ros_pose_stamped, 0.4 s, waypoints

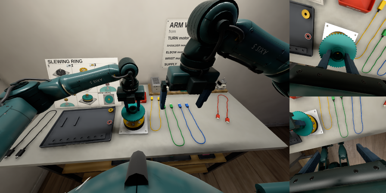R 327 -133 255, 0 0 -100, 0 -100 0, 110. L 439 35 120, 0 0 -100, 3 -100 0, 42. Base. Camera 113 -5 482, 75 -4 -66, -6 -100 0
right_pose: {position: {x: 0.3266, y: -0.1325, z: 0.2554}, orientation: {x: 1.000, y: 0.000, z: 0.000, w: 0.000}}
right_gripper: {position: 0.1100}
left_pose: {position: {x: 0.4385, y: 0.0351, z: 0.1196}, orientation: {x: 1.000, y: 0.017, z: 0.000, w: 0.001}}
left_gripper: {position: 0.0417}
base: {forward: 0.0000, left: 0.0000, turn_left: 0.000}

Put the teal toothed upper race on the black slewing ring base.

left_pose: {position: {x: 0.4387, y: 0.0361, z: 0.1102}, orientation: {x: 1.000, y: 0.018, z: 0.001, w: 0.000}}
left_gripper: {position: 0.0305}
base: {forward: -0.0001, left: 0.0000, turn_left: 0.000}
